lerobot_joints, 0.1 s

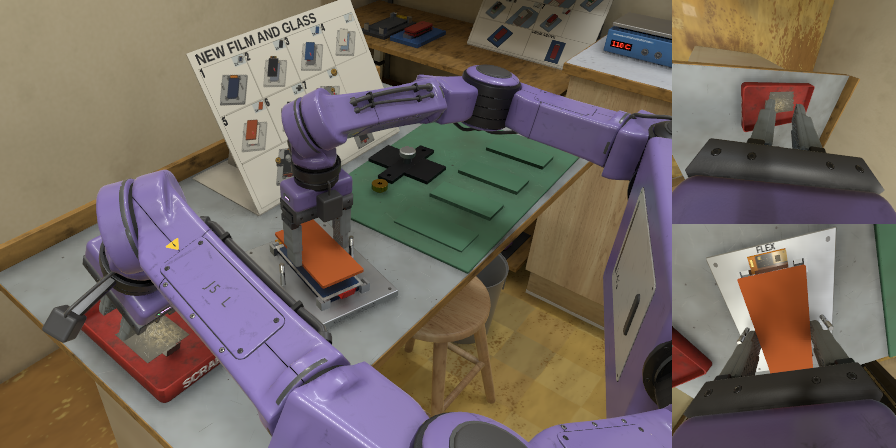R joints 94 22 97 80 -45 -123 -40, 547 -61 62, 0 0 -100, -64 -77 0, 70. L joints 118 43 71 77 -53 -78 -60, 672 237 159, 46 -20 -86, 79 -34 50, 26. Torso joints 680. Base. Camera 287 637 654, 25 -76 -59, -95 -31 0
{"right_j1.pos": 94.4, "right_j2.pos": 21.7, "right_j3.pos": 96.6, "right_j4.pos": 79.7, "right_j5.pos": -45.2, "right_j6.pos": -122.6, "right_j7.pos": -39.7, "right_grip.pos": 75, "left_j1.pos": 118.5, "left_j2.pos": 43.4, "left_j3.pos": 71.0, "left_j4.pos": 76.7, "left_j5.pos": -52.6, "left_j6.pos": -77.9, "left_j7.pos": -59.6, "left_grip.pos": 28, "t1.pos": 679.9, "forward.pos": 0.0, "left.pos": 0.0, "turn_left.pos": 0.0}

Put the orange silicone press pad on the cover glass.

{"right_j1.pos": 92.7, "right_j2.pos": 22.0, "right_j3.pos": 96.1, "right_j4.pos": 80.5, "right_j5.pos": -47.7, "right_j6.pos": -120.4, "right_j7.pos": -40.6, "right_grip.pos": 71, "left_j1.pos": 118.5, "left_j2.pos": 43.4, "left_j3.pos": 71.0, "left_j4.pos": 76.8, "left_j5.pos": -52.6, "left_j6.pos": -77.9, "left_j7.pos": -59.6, "left_grip.pos": 28, "t1.pos": 680.0, "forward.pos": 0.0, "left.pos": 0.0, "turn_left.pos": 0.0}
